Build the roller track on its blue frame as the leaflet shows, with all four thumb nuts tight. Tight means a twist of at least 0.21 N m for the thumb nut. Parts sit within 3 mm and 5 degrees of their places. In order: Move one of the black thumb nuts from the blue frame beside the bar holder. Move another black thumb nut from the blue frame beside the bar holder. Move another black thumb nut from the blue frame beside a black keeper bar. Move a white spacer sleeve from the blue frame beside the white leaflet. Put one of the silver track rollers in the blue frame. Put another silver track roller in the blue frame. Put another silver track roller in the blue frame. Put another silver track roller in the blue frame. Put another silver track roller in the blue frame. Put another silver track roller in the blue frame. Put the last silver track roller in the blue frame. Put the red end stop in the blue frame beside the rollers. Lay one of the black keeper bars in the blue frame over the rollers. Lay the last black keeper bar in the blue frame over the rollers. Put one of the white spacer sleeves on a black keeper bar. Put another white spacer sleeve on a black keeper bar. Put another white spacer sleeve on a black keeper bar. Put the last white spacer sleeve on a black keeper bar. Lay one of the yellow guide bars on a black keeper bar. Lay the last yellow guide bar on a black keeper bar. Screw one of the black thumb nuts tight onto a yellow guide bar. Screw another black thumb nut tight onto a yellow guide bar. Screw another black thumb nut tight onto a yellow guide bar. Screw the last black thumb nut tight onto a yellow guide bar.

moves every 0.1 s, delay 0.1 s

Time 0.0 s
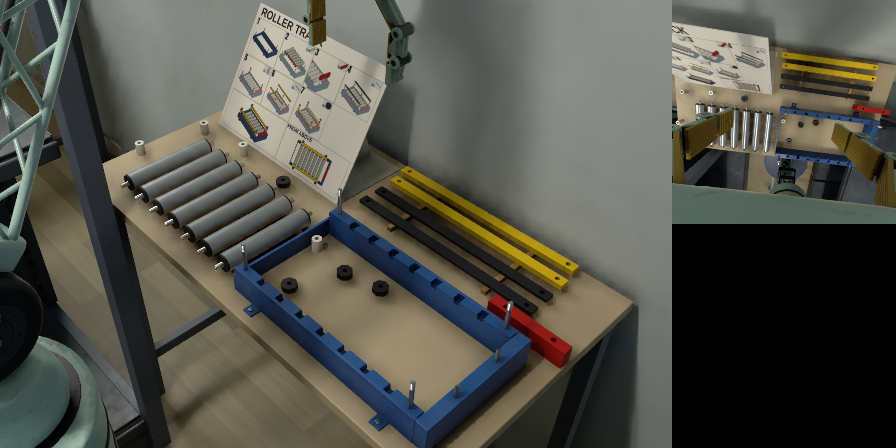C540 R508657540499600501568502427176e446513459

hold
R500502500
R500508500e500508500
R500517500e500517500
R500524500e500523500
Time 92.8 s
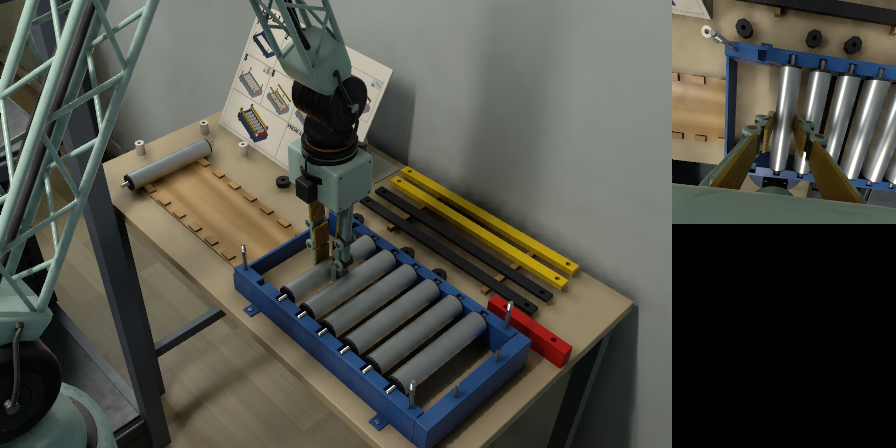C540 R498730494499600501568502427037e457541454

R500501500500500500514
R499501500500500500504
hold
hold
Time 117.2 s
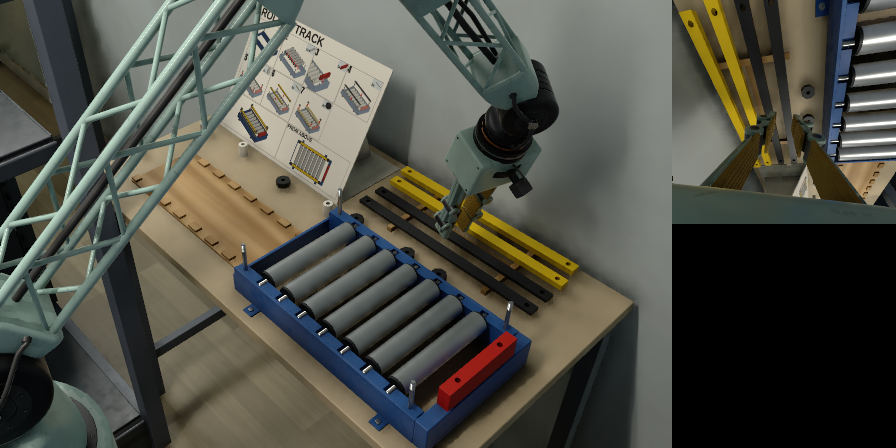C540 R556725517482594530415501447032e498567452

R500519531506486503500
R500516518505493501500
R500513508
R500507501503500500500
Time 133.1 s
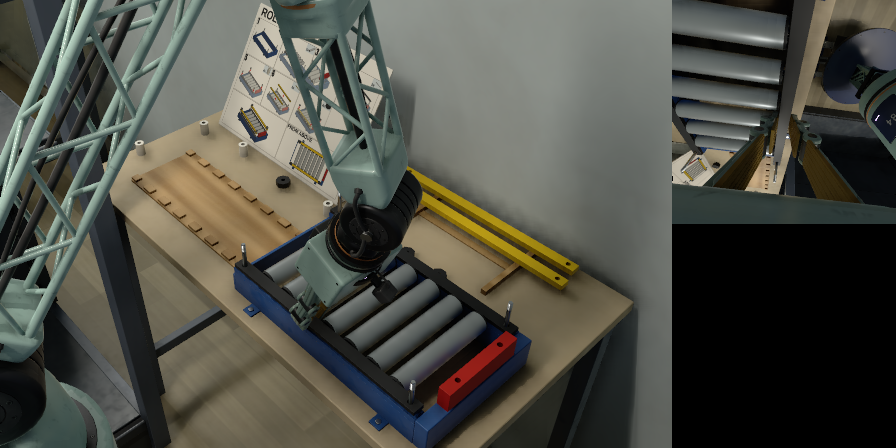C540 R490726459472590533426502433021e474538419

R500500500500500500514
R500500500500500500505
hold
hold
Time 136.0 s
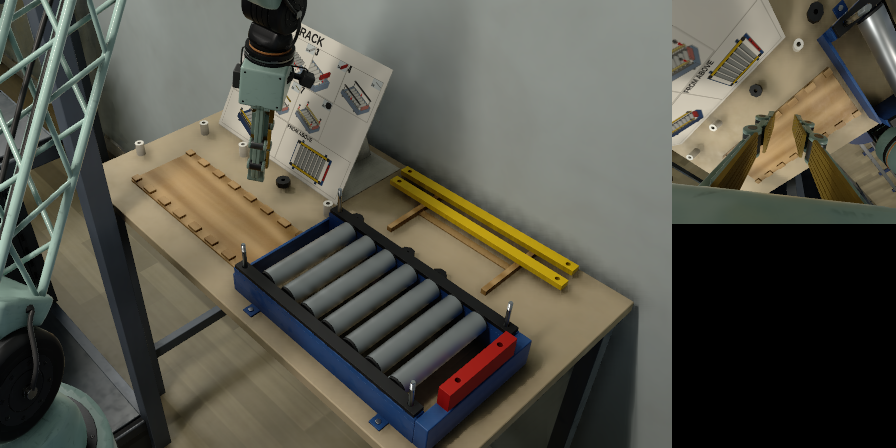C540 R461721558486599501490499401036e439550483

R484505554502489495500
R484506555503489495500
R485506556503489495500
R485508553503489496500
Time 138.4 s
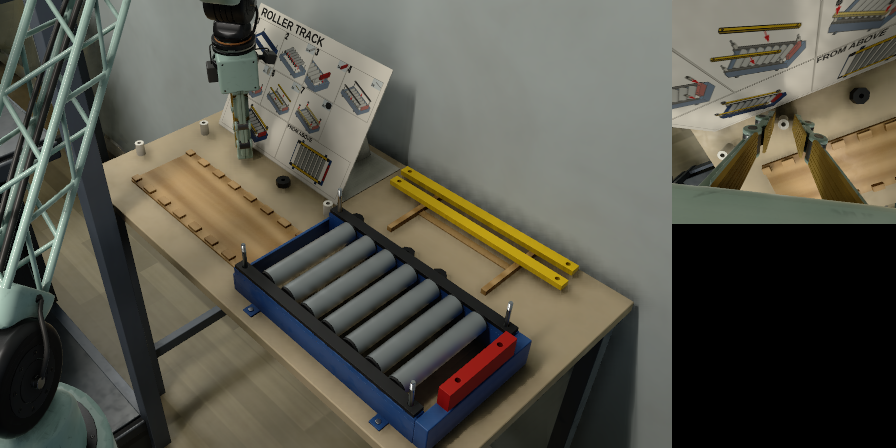C540 R449740601499600501522502402034e427577516

hold
hold
hold
hold
R500500500500500500492
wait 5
R500493500
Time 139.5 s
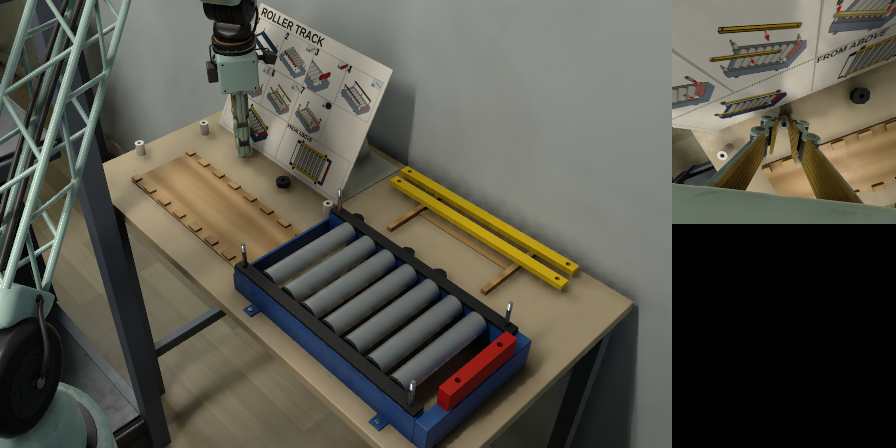C540 R449740601499600501522501402019e427577516

R501485497
R507477489
R515475481
R524473471
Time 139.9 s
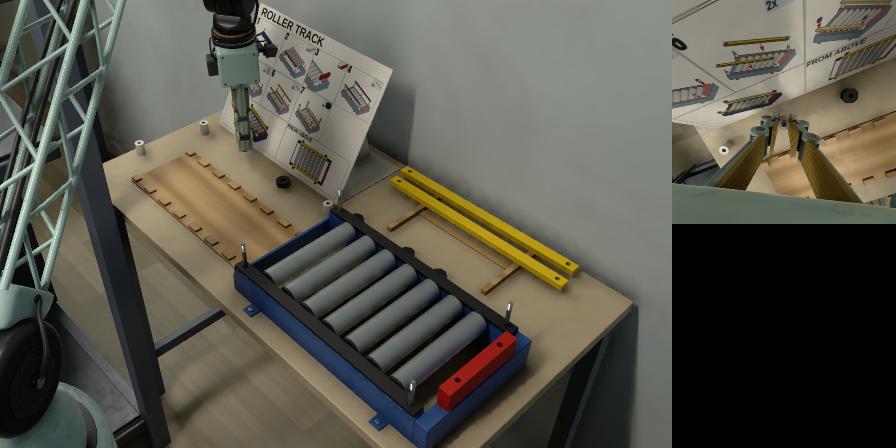C540 R452732597500600502522502402019e427570510

R529475465
R532477460
R532478458
R532479457
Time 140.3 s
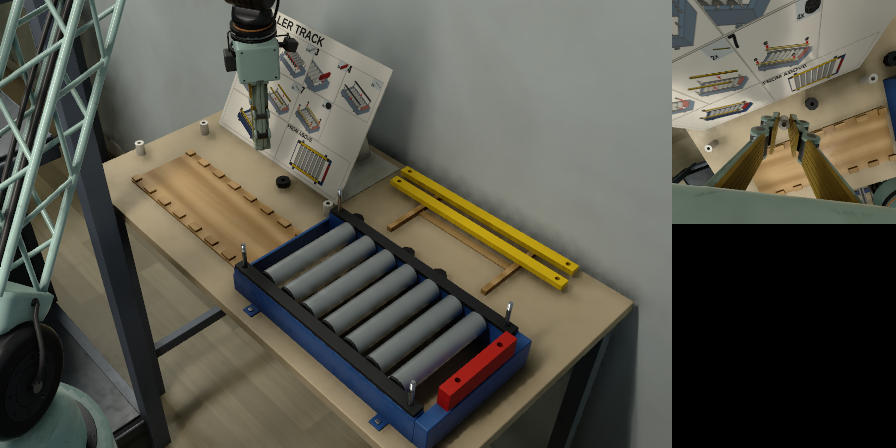C540 R464723581499600503522503402019e434559497

R531480457
R532481458
R533481458
R533483458
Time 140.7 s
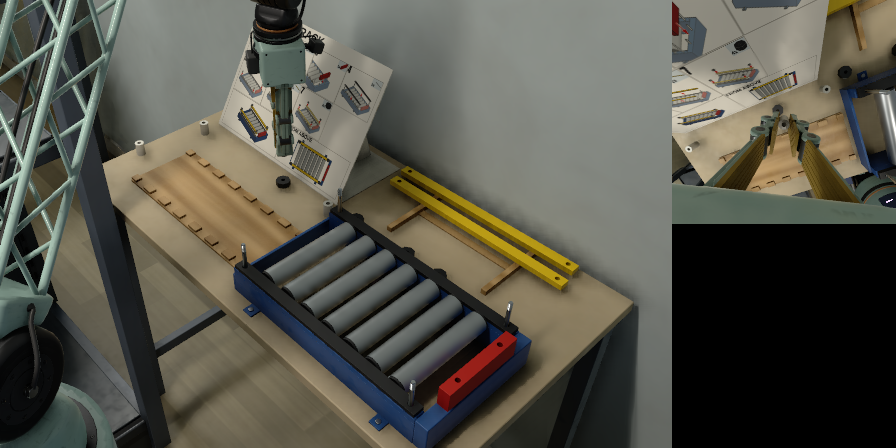C540 R476715565499600503522504402019e438552486

R534485456
R534484457
R534485457
R532486460
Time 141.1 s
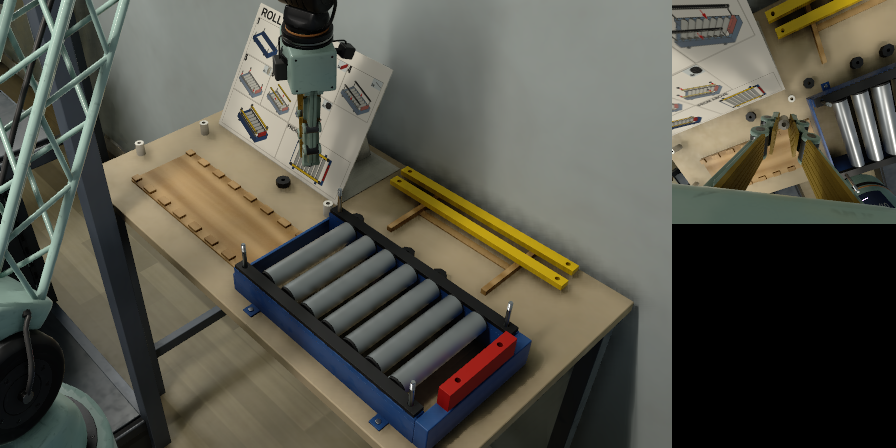C540 R490708548499600503522504402019e443545473

R529491463
R524496469
R519503476
R511508486
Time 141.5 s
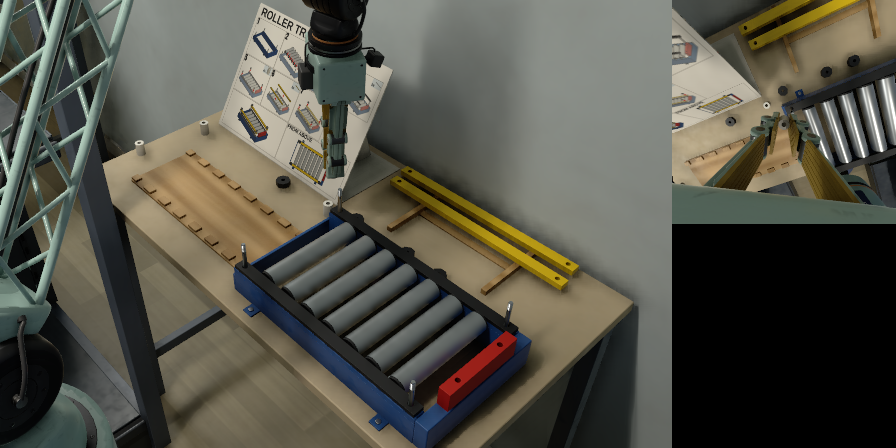C540 R501705533498600503522503402019e448541463

R505509495
R501506500
hold
R500500500
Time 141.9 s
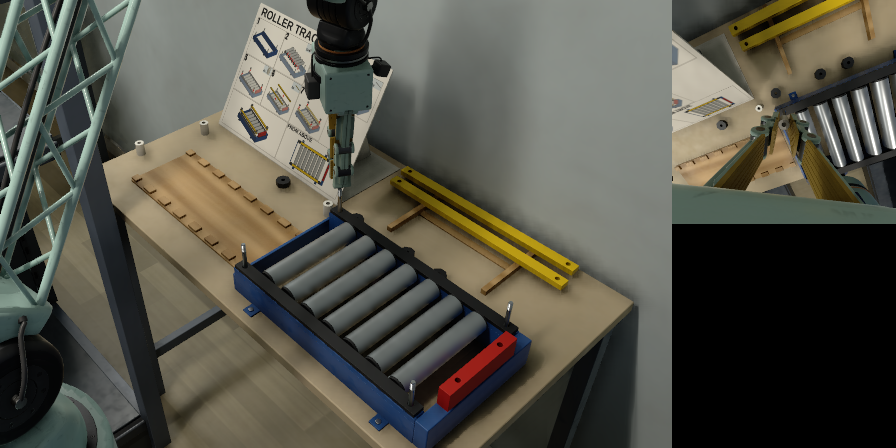C540 R503708531499600501522501402019e450542463

hold
hold
hold
hold
R500503500
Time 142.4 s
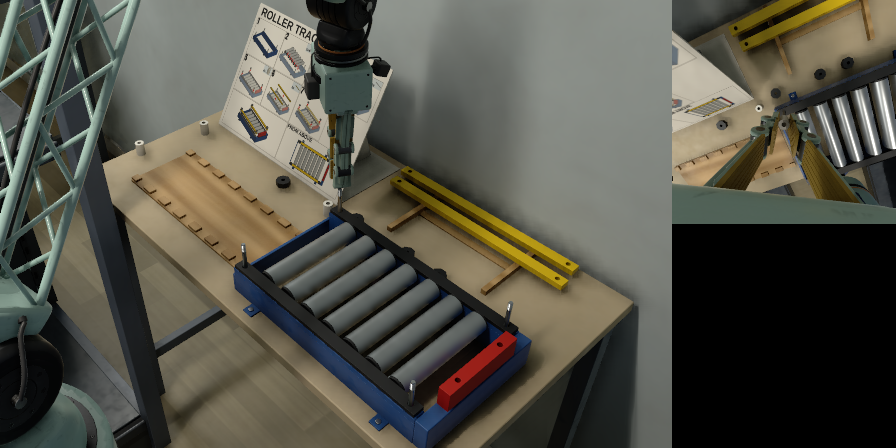C540 R503708530499600501522501402019e450542463

R501505500
R501508500
R500508500
hold
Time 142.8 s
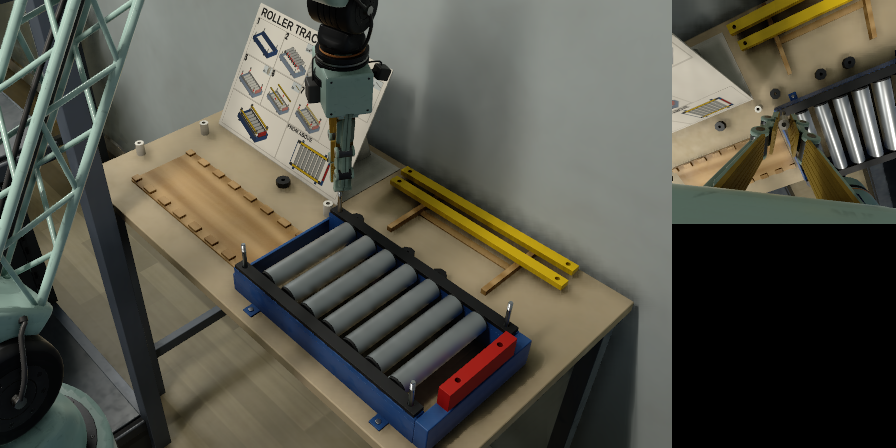C540 R503710530499600501522501402019e451543464

hold
hold
hold
hold
R500506500
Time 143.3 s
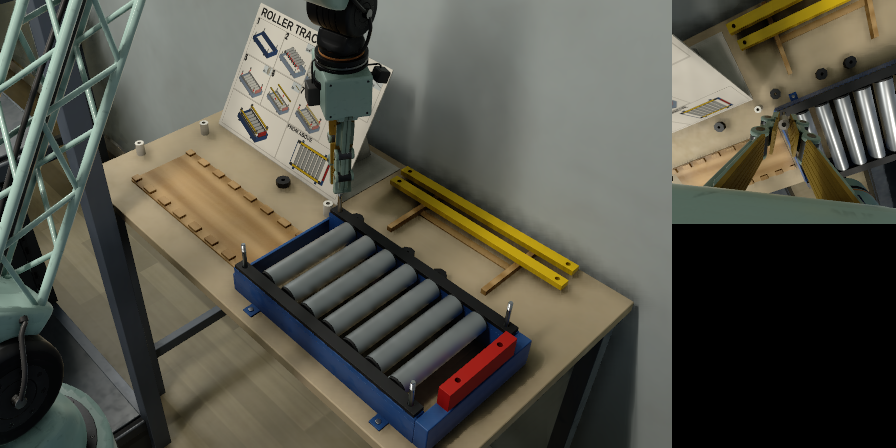C540 R503711531499600501522501402019e451543465

R500512500
R500519500
R499521500
R500520500
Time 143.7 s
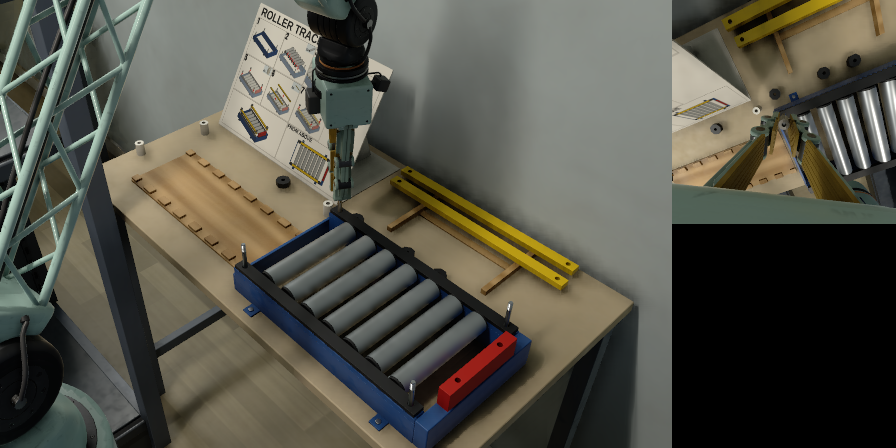C540 R503718531499600501522501402019e454546468

R500515500
R500510500
R500507500
R500504500
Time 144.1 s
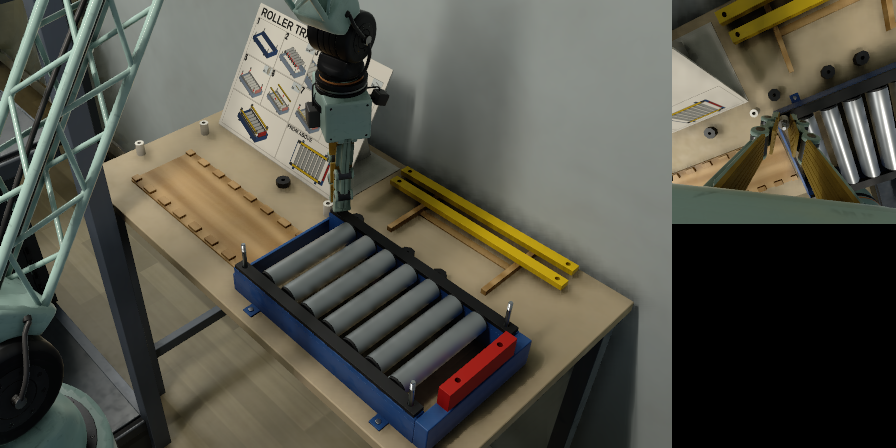C540 R503723531499600501522501402019e455548470

hold
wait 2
R500500500500500500515
R500500500500500500509
hold
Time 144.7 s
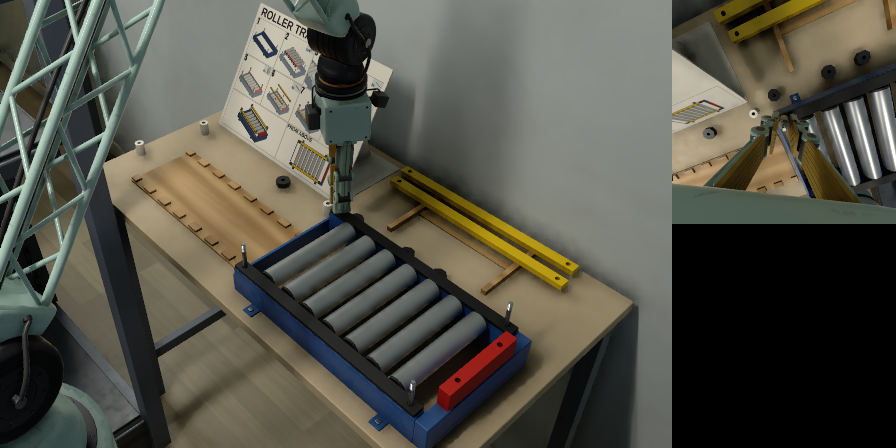C540 R503723531499600501522501402020e455549470

hold
hold
hold
R500492500
R500483499500500500508
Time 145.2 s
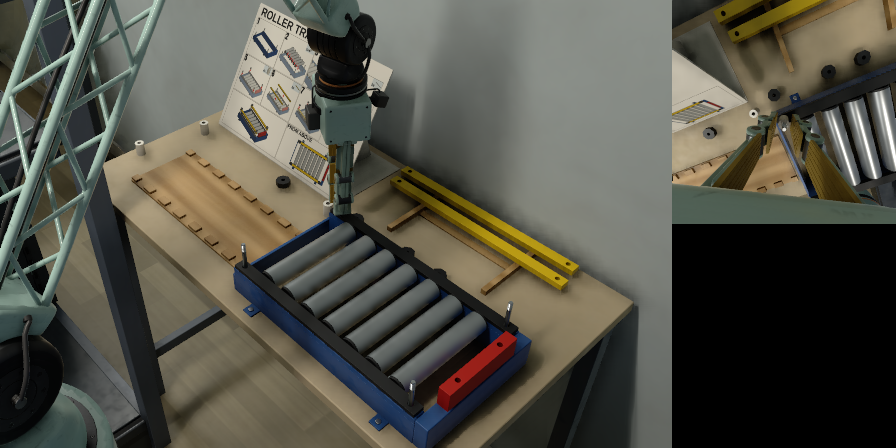C540 R503723531499600501522501402028e455548470

R500472499
R500468500
R497469504
R493477509
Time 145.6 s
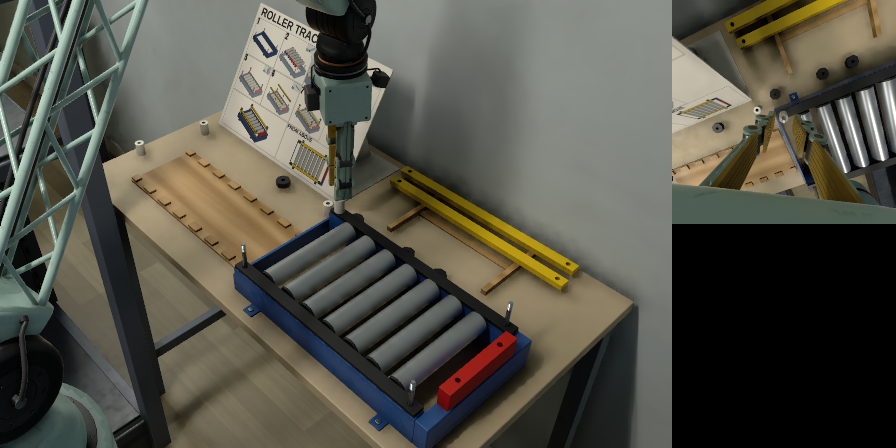C540 R502710531500600502522502402036e450543464

R484487519
R475494530
R466500539
R463504543
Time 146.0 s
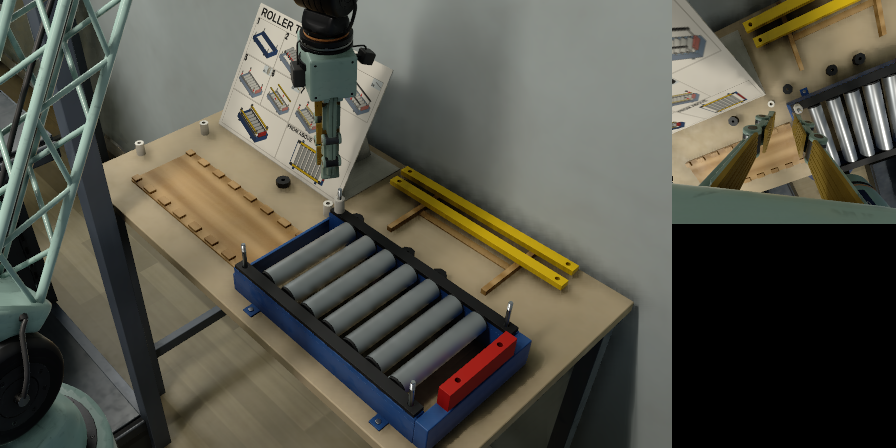C540 R495706540500600501522501402036e446542466

R462506544
R462508544
R462510544
R463512544502499501500
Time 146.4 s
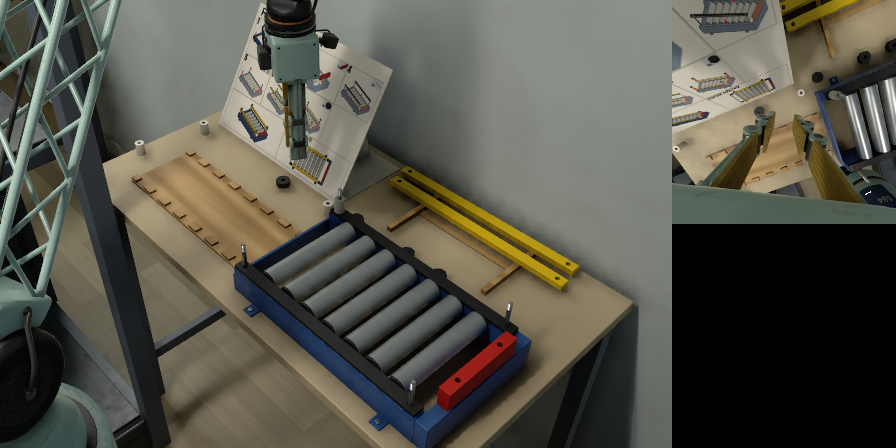C540 R477710560500600500522500402036e437548481

R464512542
R465511542
R465510542
R464510542
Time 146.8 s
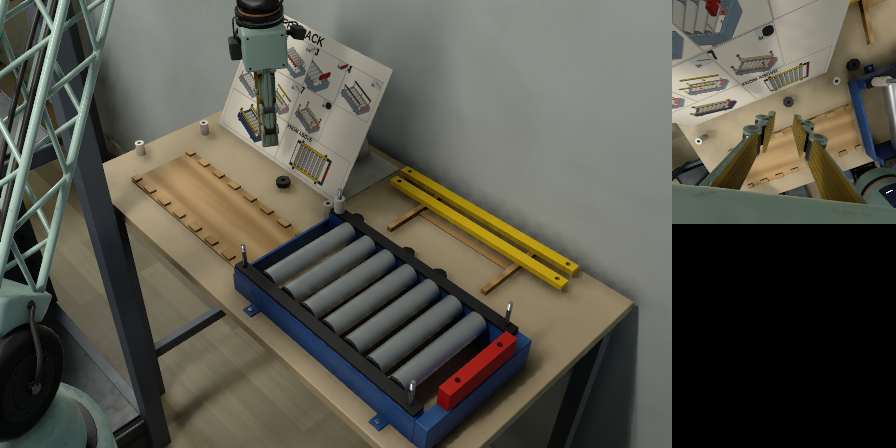C540 R464714576500600500522500403036e432553490

R463510542
R463510543
R464511544
R464511544
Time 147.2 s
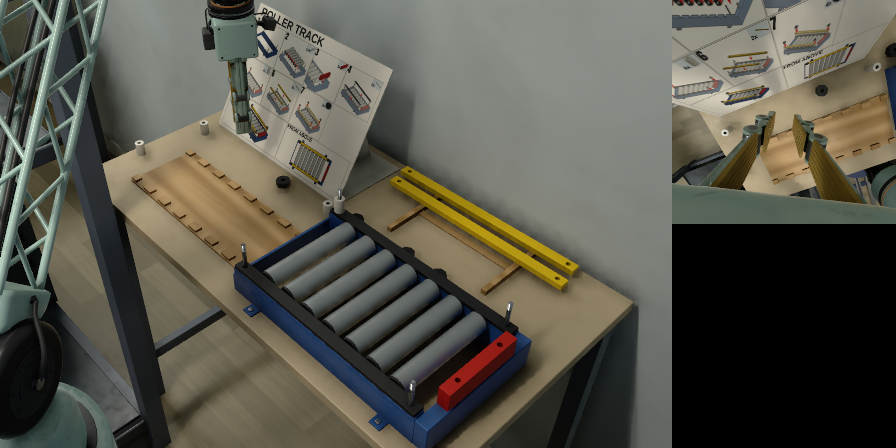C540 R449717594500600500522500403036e425561502

R464512544
R464513542
R466515540
R469516538
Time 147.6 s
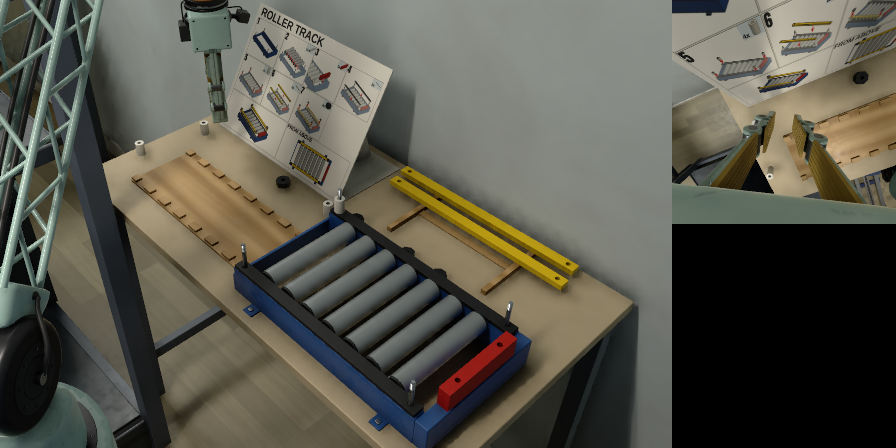C540 R432723613500600500522500403036e415575517

R474517531
R481517522
R489515512
R497512505
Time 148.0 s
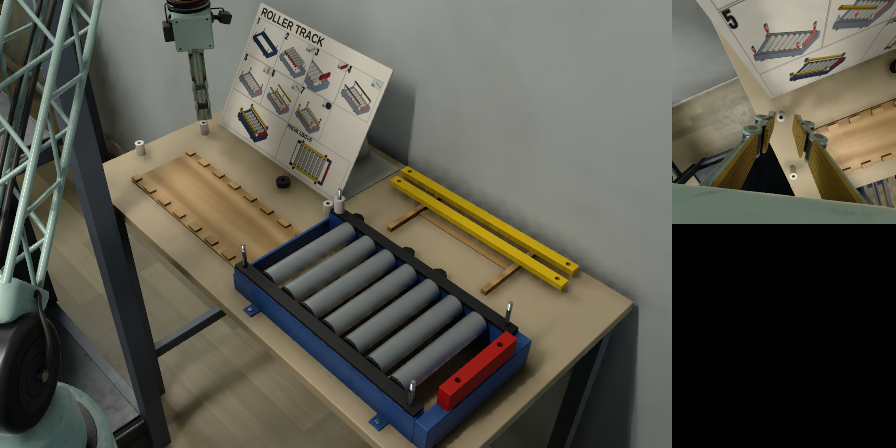C540 R424730623500600500522500403036e411584524

R501506500
hold
R500500500
hold
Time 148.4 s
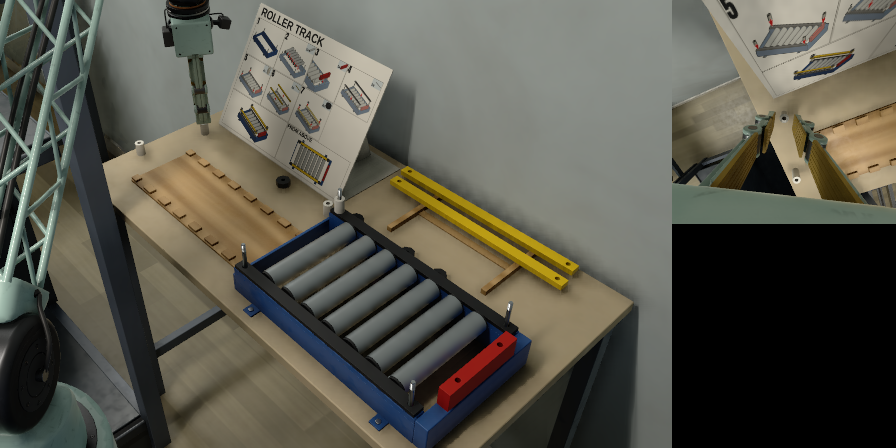C540 R424732623499600502522502403036e411584524

hold
R500505500
R500511499
R501517500
R501518501
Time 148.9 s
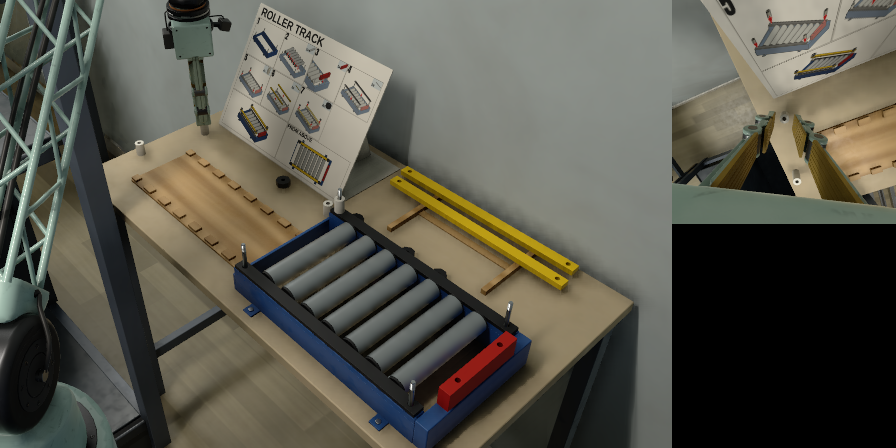C540 R424735623499600502522502403036e411586525

R501515501
R500510500
hold
hold
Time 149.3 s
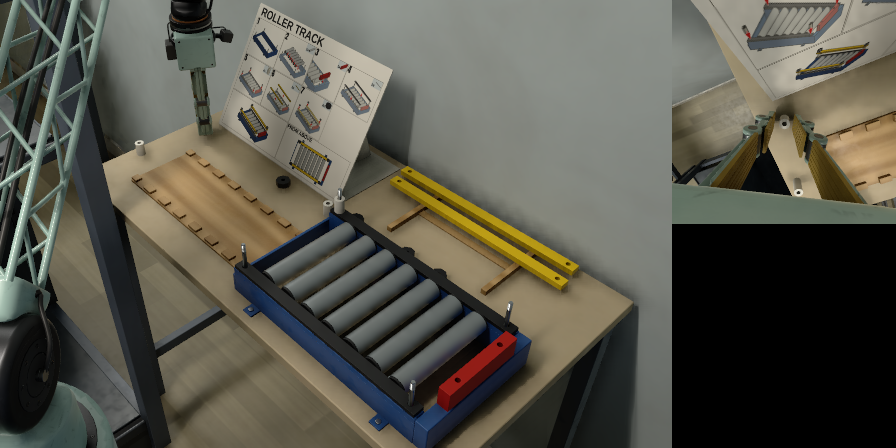C540 R424740624499600502522502403036e412588527

R500500500
R500500500500500500476
hold
hold
hold
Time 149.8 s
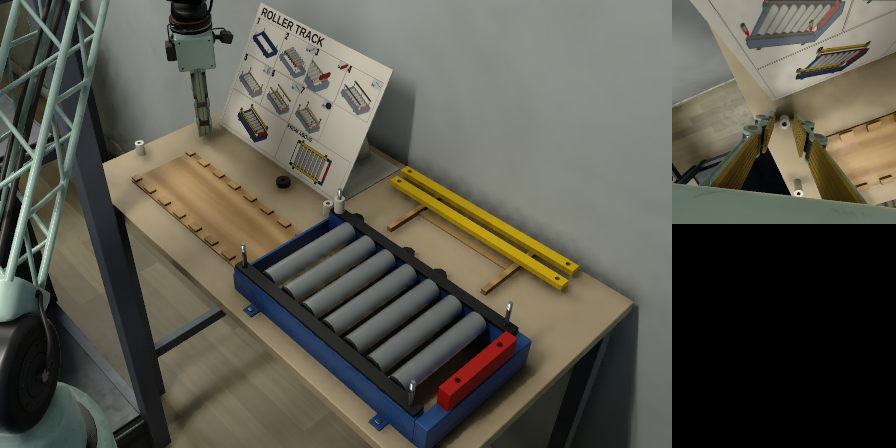C540 R424740624499600502522502403035e412588527

hold
hold
hold
R500500500500500500492
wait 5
R500493499
R501486497
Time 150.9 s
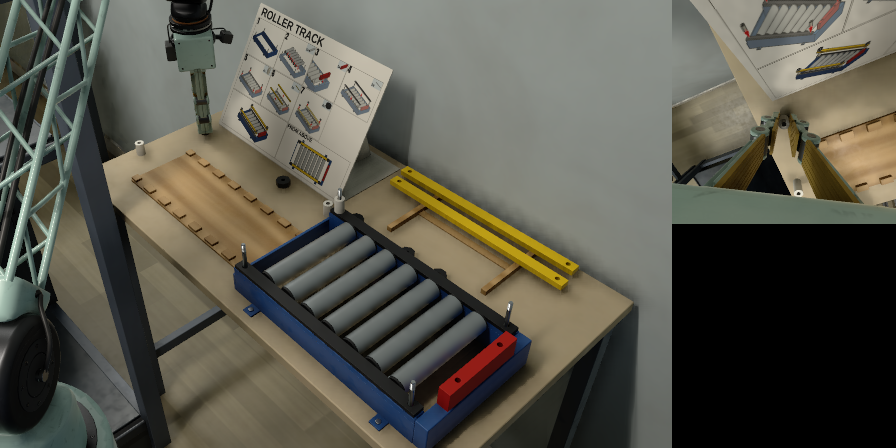C540 R424740624499600502522502403018e412588527

R504479487
R508478476
R511478464
R513479455
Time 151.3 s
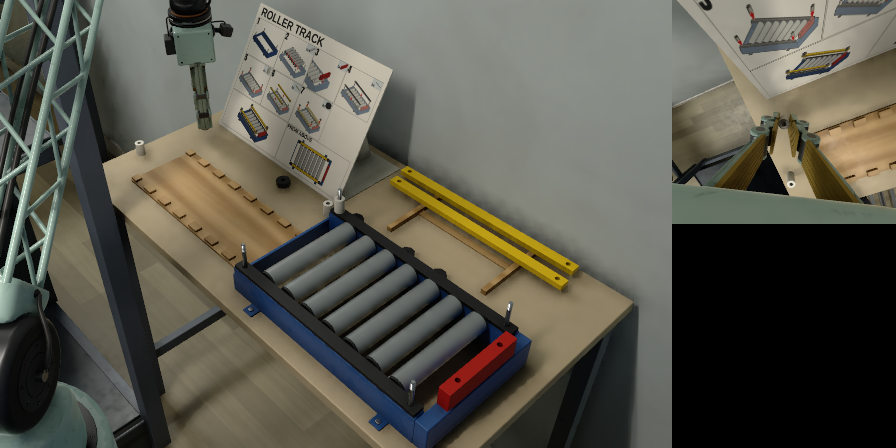C540 R426733618500600502522502403018e412580522

R513482449
R513483447
R514484446
R516486446
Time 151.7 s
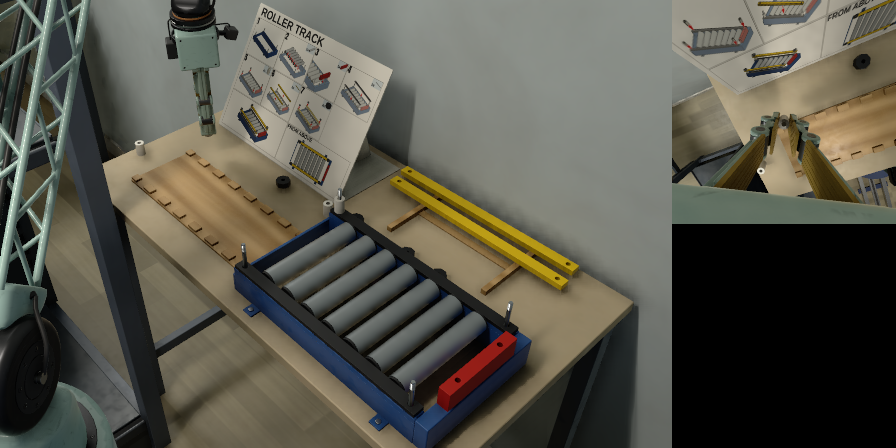C540 R431724596499600504522504403018e415560503

R516488447
R516490447
R515490446
R515489447
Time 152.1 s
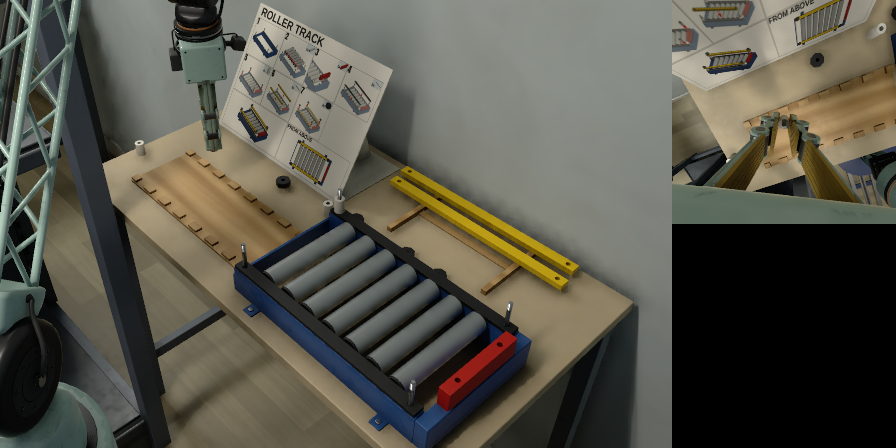C540 R438719573499600504522504403018e419549489

R514488448
R513488449
R513488449
R514488448
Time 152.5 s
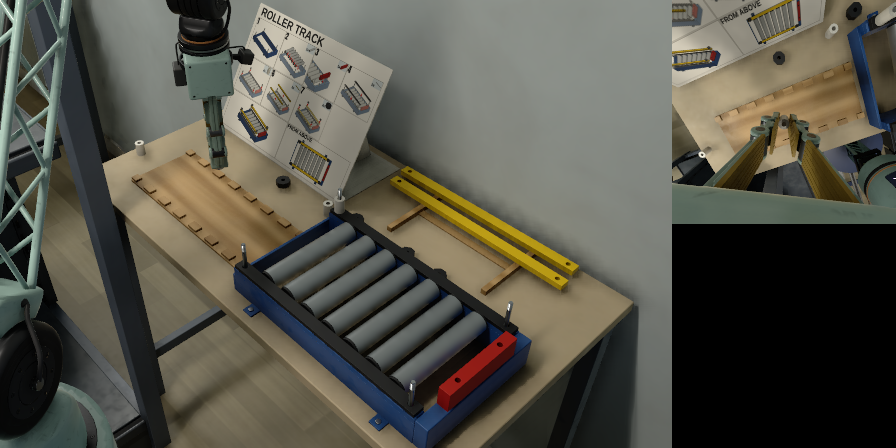C540 R443715554499600504522504403018e420541478

R515487448
R515487448
R516487447
R516488446
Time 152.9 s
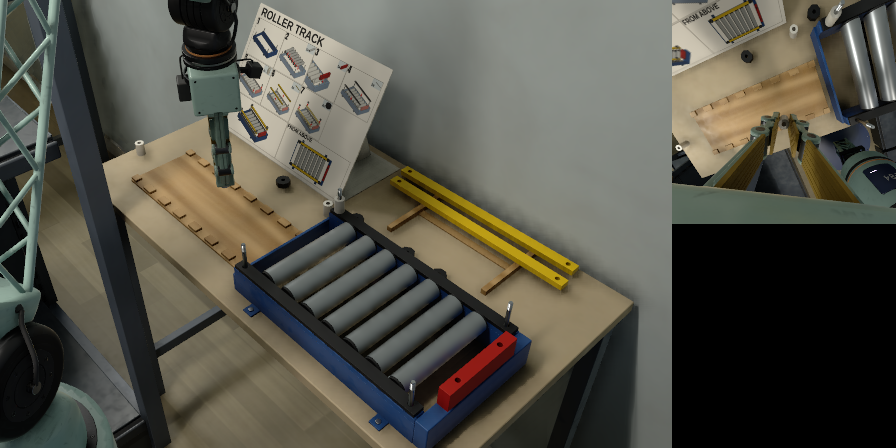C540 R449710532499600504522504403018e422533462

R516490446
R516492447
R515494450
R513496454
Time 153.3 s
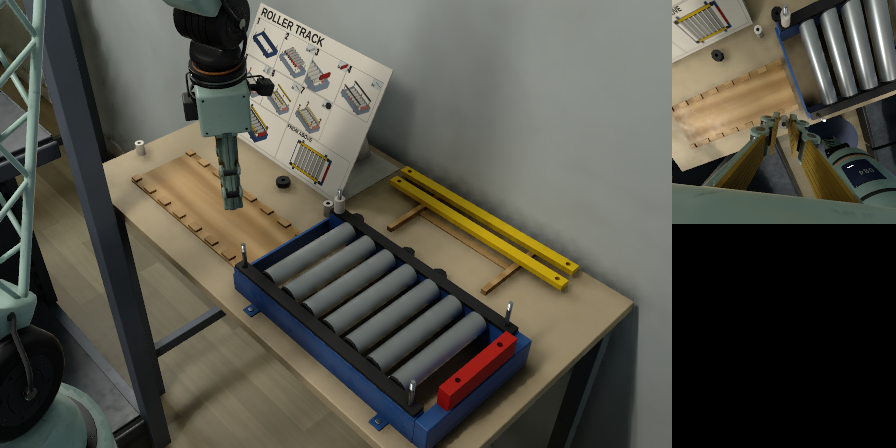C540 R456705507499600504522504403018e422525442

R510501462
R508505471
R505509484
R503509494
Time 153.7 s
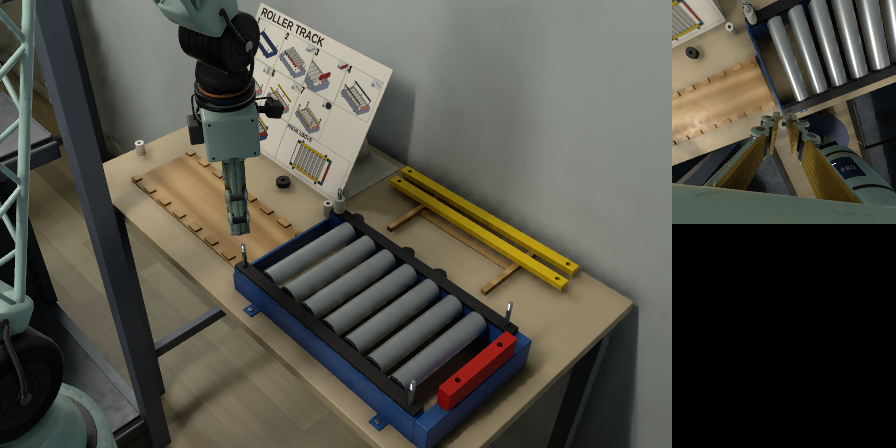C540 R459706492499600503522504403018e423524436

R501506500
hold
R500500500
hold
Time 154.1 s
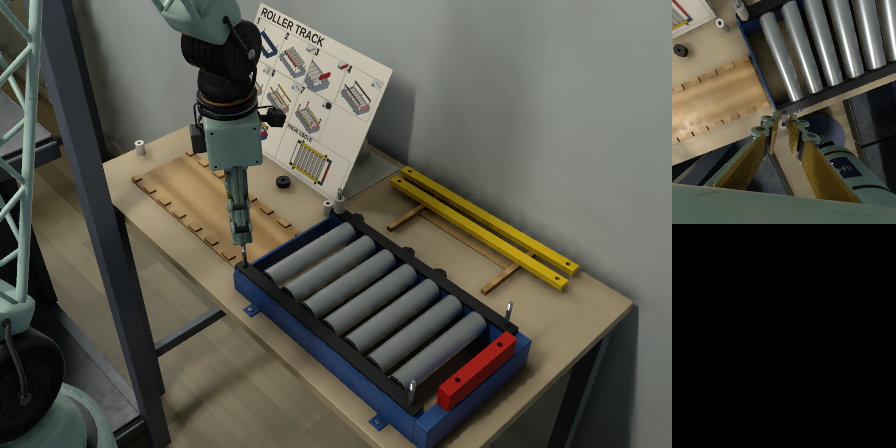C540 R460708492499600501522502403018e424524438

hold
hold
hold
R501502500
R501504500
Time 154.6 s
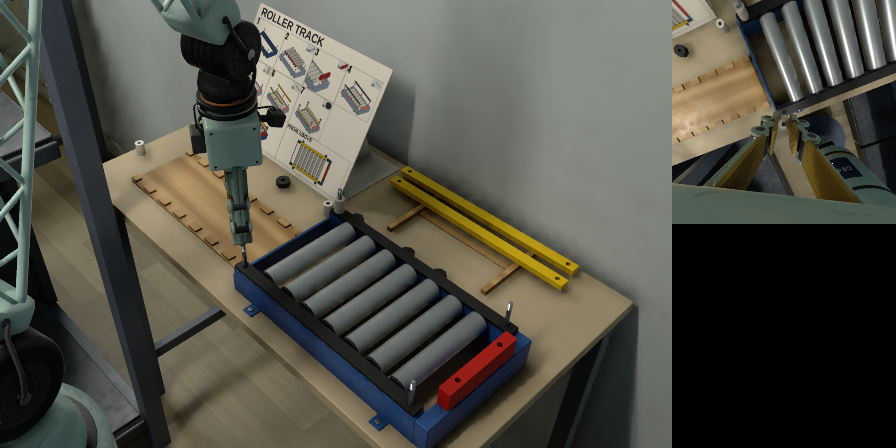C540 R460708492499600502522502403018e425524438

R501507500
R500508500
R500506500
R500502500
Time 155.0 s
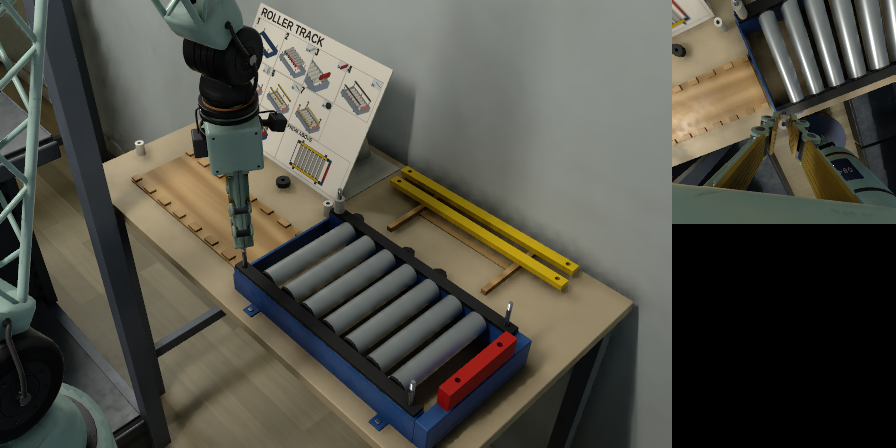C540 R460711492499600502522502403018e426525440

hold
hold
hold
R500505500
R501511500
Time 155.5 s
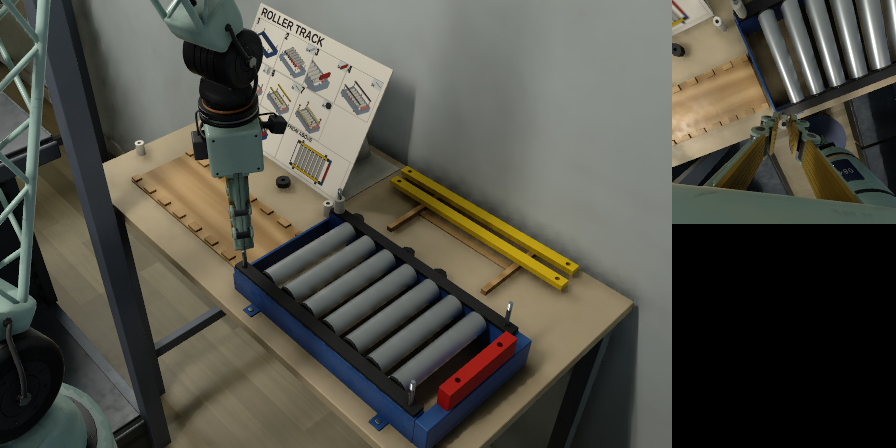C540 R460711492499600502522502403018e426525441

R501518501
R500521501
R500520500
R500516500
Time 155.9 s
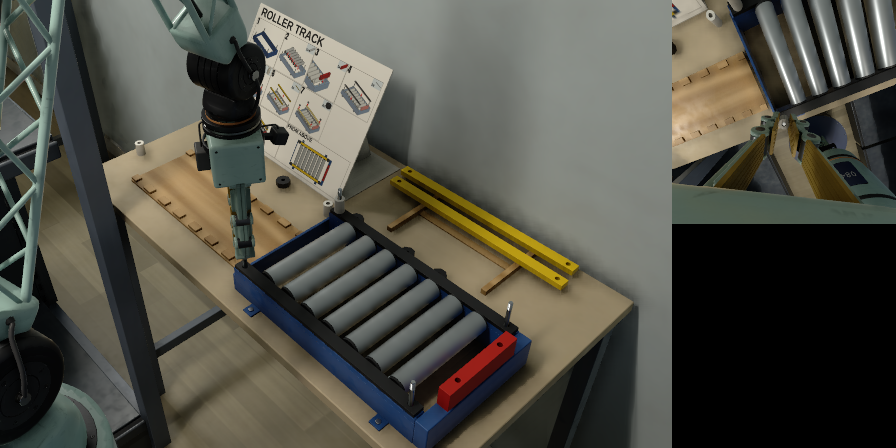C540 R460718492499600501522501403018e430528447

R500510500
R500507500
hold
hold
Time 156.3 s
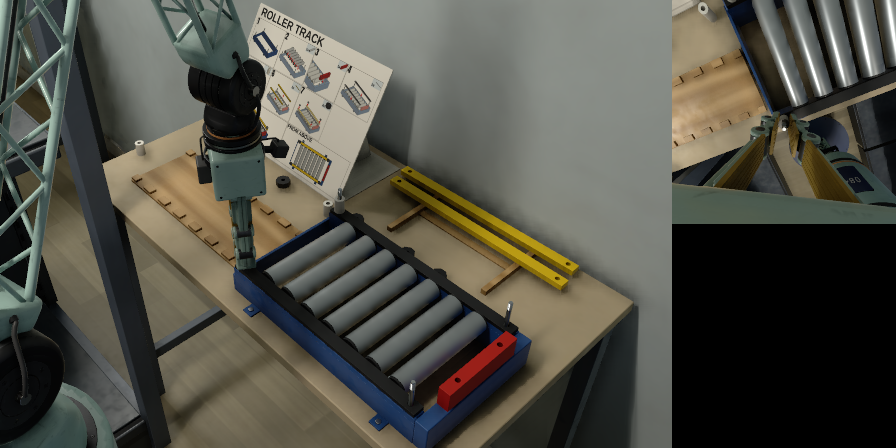C540 R460723492499600501522502403018e433531451

R500501500500500500515
R500500500500500500509
hold
hold
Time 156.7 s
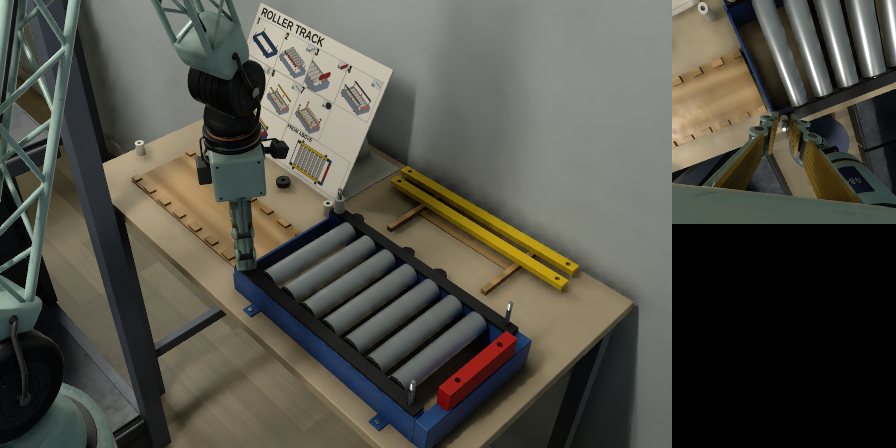C540 R460723492499600502522502403028e433531451

hold
hold
R500493500
R501484500500500500508
R501473499
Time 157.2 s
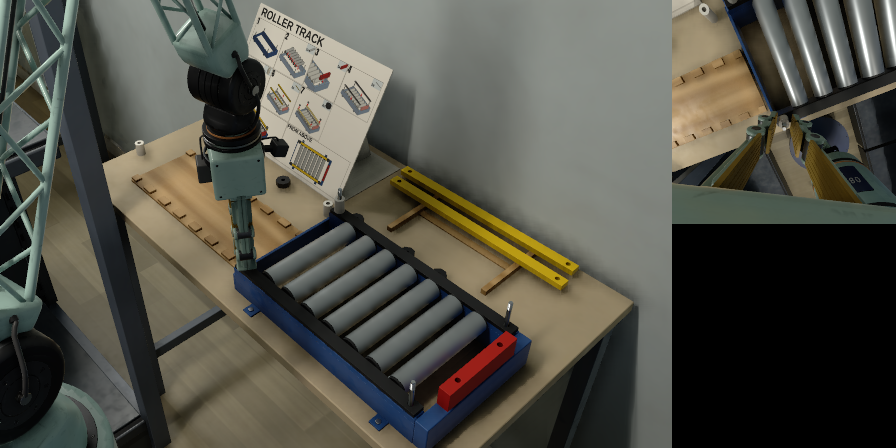C540 R460721492499600502522502403028e433530450

R501468500
R498470503
R494477509499500501500
R487487521499500503500
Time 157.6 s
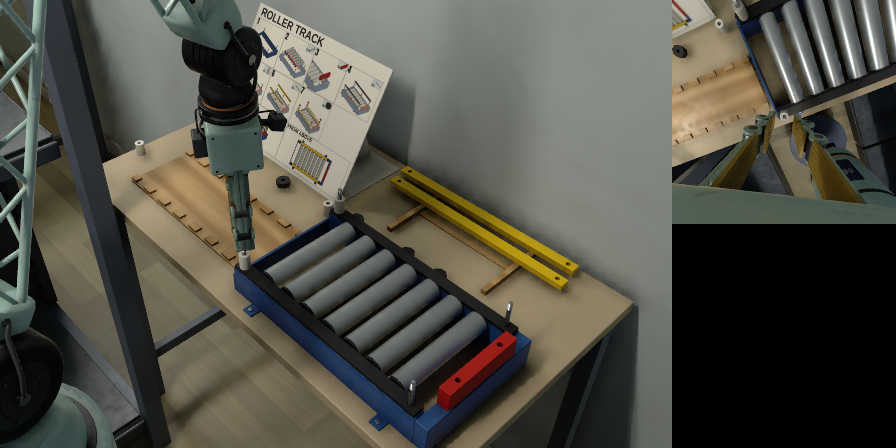C540 R460708493499600502522502403036e424524438

R480493533499500504500
R475499542499500505500
R471502547499500506500
R471504548499500506500
